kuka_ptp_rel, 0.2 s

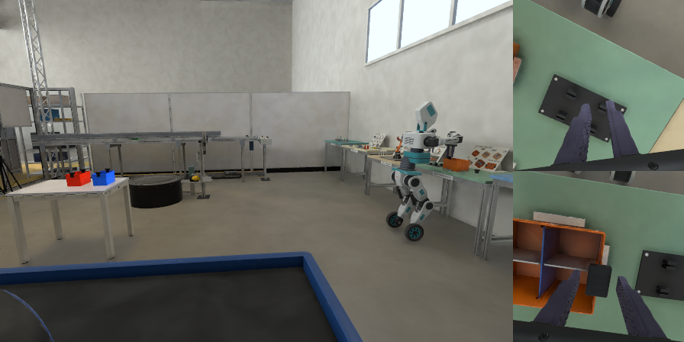R joints 94 -7 -83 58 -90 97 -117, 500 76 152, 0 0 -100, -3 100 0, 56. L joints 97 61 -83 107 -83 102 -96, 430 301 179, 0 0 -100, -59 81 0, 24. Torso joints 305. Base. Camera -1950 -2941 596, 5 98 -19, 100 -5 -1

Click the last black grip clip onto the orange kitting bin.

R: PTP_REL {A1 1.48, A2 2.99, A3 0.97, A4 1.69, A5 1.04, A6 1.63, A7 0.96}
R: GRIP(58.7)
L: PTP_REL {A1 0.03, A2 -0.24, A3 -0.03, A4 -0.14, A5 -0.01, A6 0.07, A7 0.11}
